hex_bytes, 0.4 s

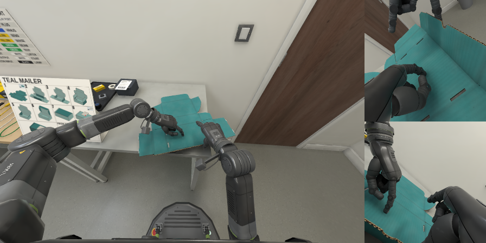R 86 450 324, -16 85 51, -26 -53 81, 68, tips 16 -8 124, 16 105 124, 6 43 74, -10 40 66, -22 39 60. L -60 522 375, 3 100 1, -99 3 -17, 0, tips 33 -78 95, 29 -109 121, 6 -40 64, -10 -38 59, -22 -37 55. Base. Camera 1383, 0 75 67, 100 0 0

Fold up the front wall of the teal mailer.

8017FE7FC8008008007177F27D67F88008008008008008008008008008008008007FD8068077F180C7FBFFF80080080080980B80F800800800800800800800800800800800800
